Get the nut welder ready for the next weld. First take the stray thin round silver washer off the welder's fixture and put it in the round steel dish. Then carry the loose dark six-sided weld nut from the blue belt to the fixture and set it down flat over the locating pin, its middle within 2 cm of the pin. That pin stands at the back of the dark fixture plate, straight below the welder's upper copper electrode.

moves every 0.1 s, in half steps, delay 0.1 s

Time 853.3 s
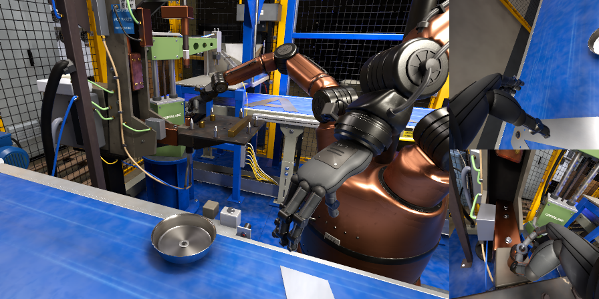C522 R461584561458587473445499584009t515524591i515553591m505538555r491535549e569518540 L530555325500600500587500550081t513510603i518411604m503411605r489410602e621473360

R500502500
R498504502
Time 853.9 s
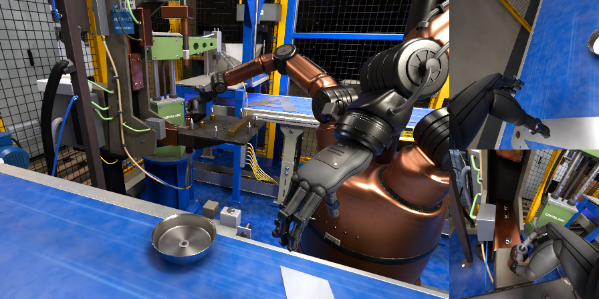C522 R460584561458587473445499584009t515524590i515553591m505538553r491536547e569518540 L530555325500600500587500550081t513510603i518411604m503411605r489410602e621473359

Rt500502499i501496498r500499502
Rt500501499i500496498
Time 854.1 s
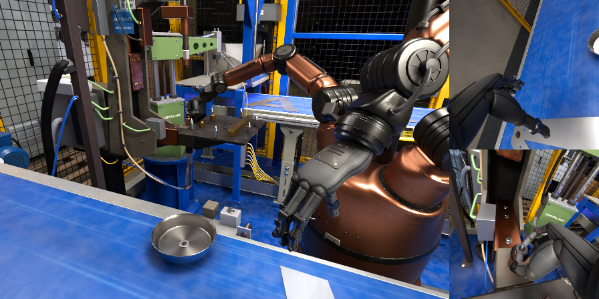C522 R460585561458587473445499584009t515524591i515553592m505537554r491536548e569519540 L530555325500600500587500550081t513510603i518411604m503411605r489410602e621473359

Ri500497499
Rt500501500i500499500r500500499
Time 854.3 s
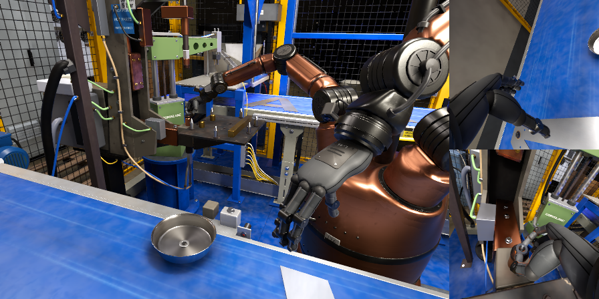C522 R460585561458587473445499584009t515524590i515553591m505538555r491535549e568519540 L530555325500600500587500550081t513510603i518411604m503411605r489410602e621473359

Rt500499500i501501500m500500499
Rt499496500i500503500
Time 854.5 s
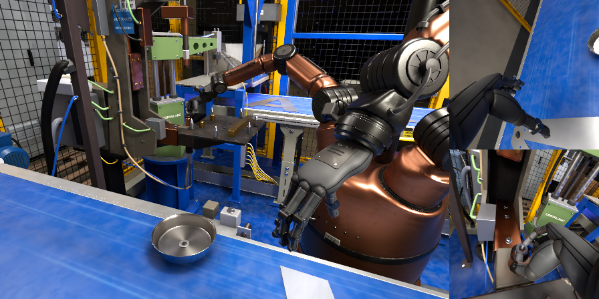C522 R460585561458587473445499584009t515524590i515554592m505538555r491535549e568519540 L530555325500600500587500550081t513510603i518411604m503411605r489410602e621473359

Rt499494500i499505500
Rt499493500i499509500m500499503r500499503
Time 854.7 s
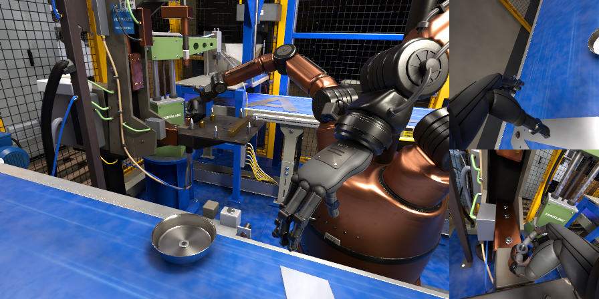C522 R460585561458587473445500584013t514521590i515556592m505538554r491535548e568519540 L530555325500600500587500550081t513510603i518411604m503411605r489410602e621473360

Ri499507500m500500505r500499505
Ri499503500m500500505
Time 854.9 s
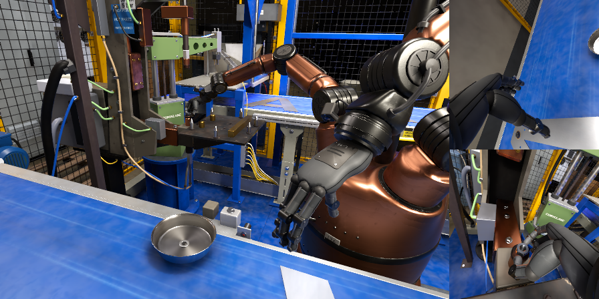C522 R460585561458587473445500584018t514518591i514559592m505537555r492535549e568519540 L530555325500600500587500550081t513510603i518411604m503411605r489410602e621473359

R502498502t499500500m500500505r500500504e486516501
R502484502t500501500r500500503
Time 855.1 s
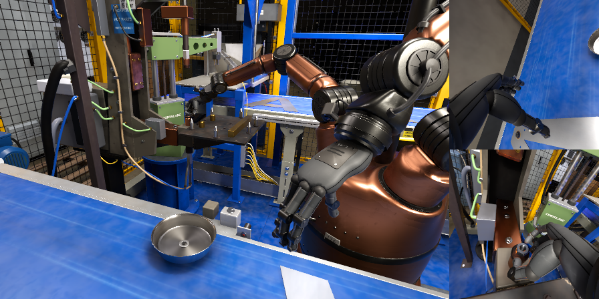C522 R460585561458587473445500584022t514515590i514563592m505537559r492534552e568519540 L530555325500600500587500550081t513510603i518411604m503411605r489410602e621473360

R502470502
R505454492502500494500
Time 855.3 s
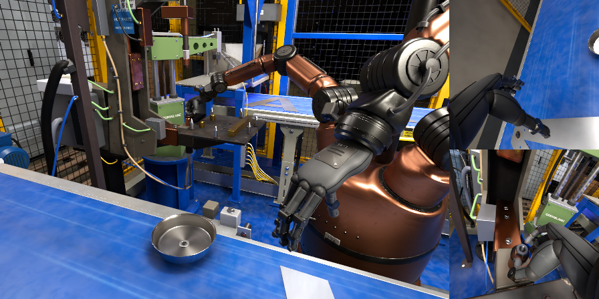C522 R460583561458587473445500584021t513516591i514562592m505537561r492534554e569519541 L530555325500600500587500550081t513510603i518411604m503411605r489410602e621473359

R513446483501498488500
R520454472504498480500
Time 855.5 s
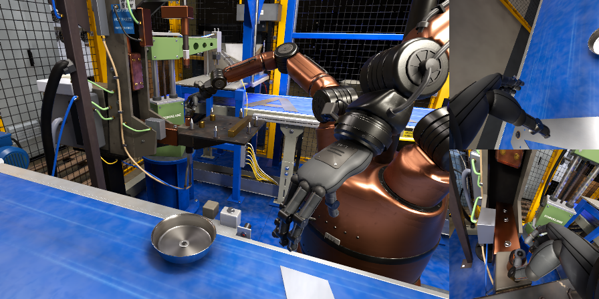C522 R460579560460588474445500584021t514516590i514562592m505537562r492534555e569516540 L530555325500600500587500550081t513510603i518411604m503411605r489410602e621473359

R527470464506498469500
R529478456505496465500e468480476
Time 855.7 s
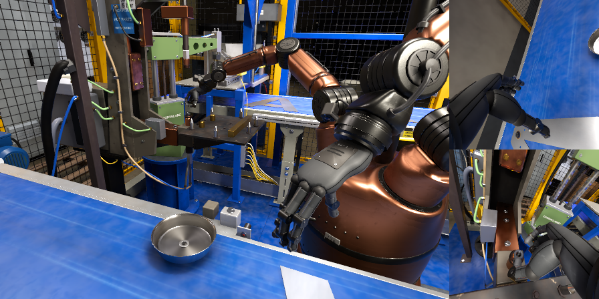C522 R462573557467591475445503583021t514516590i514562592m505537562r492534555e570511537 L530555325500600500587500550081t513510603i518411604m503411605r489410602e621473359

R528482452505496465500e466486477
R527486456508496467500
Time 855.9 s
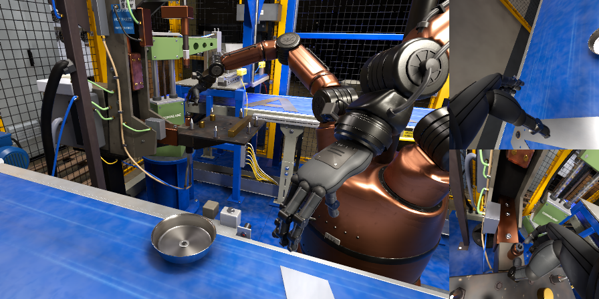C522 R466571552479595476444508583021t514516590i514562592m505537562r492534555e568508535 L530555325500600500587500550081t513510603i518411604m503411605r489410602e621473359

R525488458508496467500
R521488464506498471500
